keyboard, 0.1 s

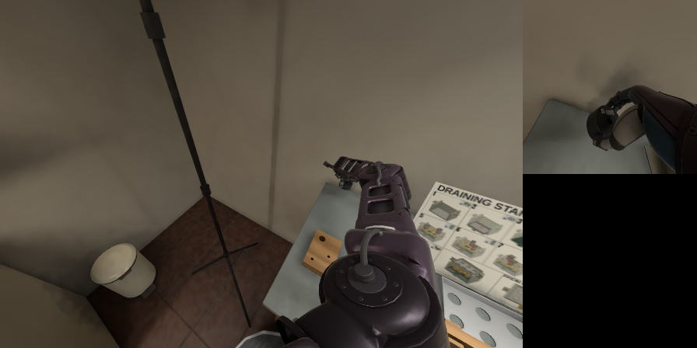R 399 586 585, 10 99 7, 81 -12 58, 48, tips 13 9 105, 20 69 105, 5 70 105, -8 36 47, -18 35 42. Base. Head -38 42. Camera 684, 0 67 74, 100 0 0

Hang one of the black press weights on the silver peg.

> r10 x15
